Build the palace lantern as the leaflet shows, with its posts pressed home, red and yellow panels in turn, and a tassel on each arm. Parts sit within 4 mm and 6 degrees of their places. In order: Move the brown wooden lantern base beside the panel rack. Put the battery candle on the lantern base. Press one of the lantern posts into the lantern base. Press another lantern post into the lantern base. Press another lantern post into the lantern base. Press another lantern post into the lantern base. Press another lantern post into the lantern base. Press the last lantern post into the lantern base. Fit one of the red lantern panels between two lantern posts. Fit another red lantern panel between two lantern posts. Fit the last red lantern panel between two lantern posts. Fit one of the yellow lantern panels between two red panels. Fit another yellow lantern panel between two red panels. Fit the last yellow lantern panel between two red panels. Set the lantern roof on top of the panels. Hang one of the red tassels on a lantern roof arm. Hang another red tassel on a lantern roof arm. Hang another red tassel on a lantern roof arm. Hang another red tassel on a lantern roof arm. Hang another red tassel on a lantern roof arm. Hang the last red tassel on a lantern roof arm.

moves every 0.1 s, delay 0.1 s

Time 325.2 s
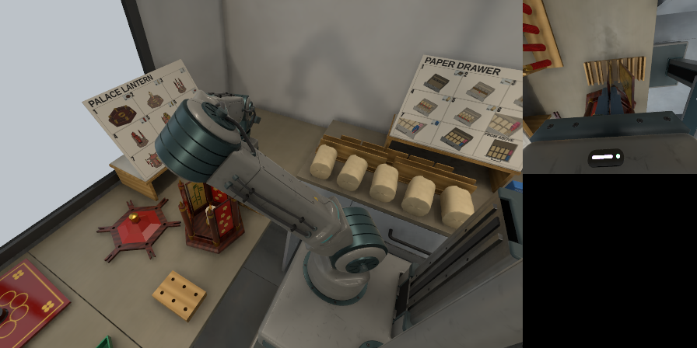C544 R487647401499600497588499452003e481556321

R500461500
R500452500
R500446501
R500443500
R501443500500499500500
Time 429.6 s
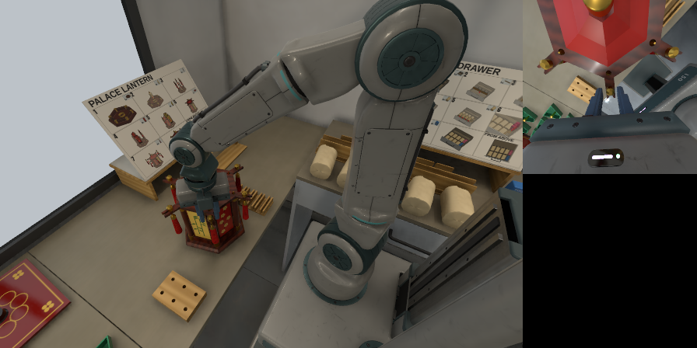C544 R473633340501600497596500527025e542524322

R501460496
R501453493500500500540
R501452493
R501452493500500500520e514501482
R501452492
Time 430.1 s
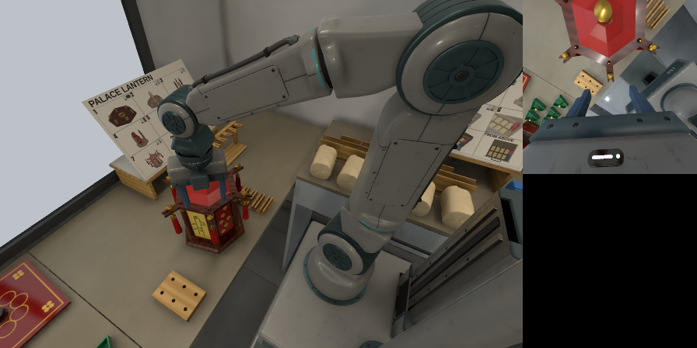C544 R473613338501600497596500527070e551523314

R502452491500500499519
R502453490
R502463492
R501481496499500500500
hold
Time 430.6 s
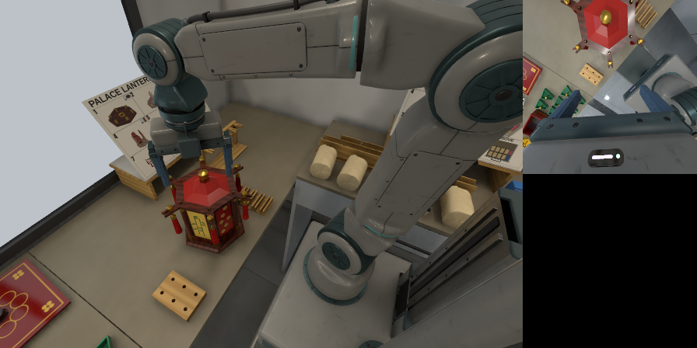C544 R474590334501600497596500527109e556524308

hold
hold
hold
R500500500
hold
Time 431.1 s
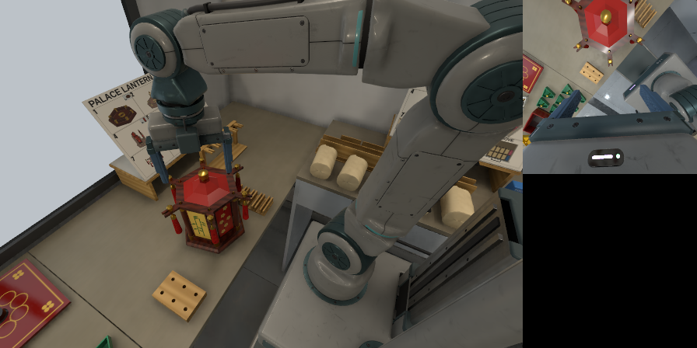C544 R474589334501600497596500527109e556524308

hold
hold
hold
hold
hold
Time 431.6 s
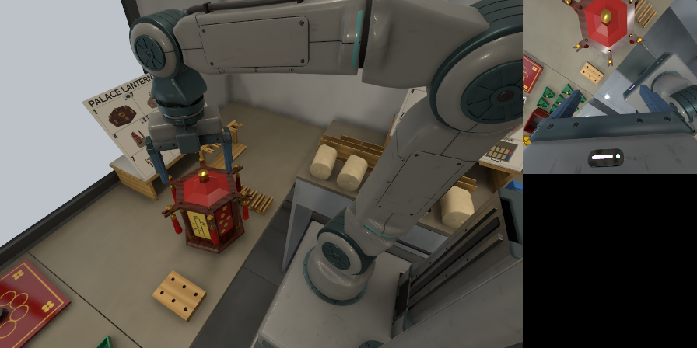C544 R474589334501600497596500527109e556524308

done
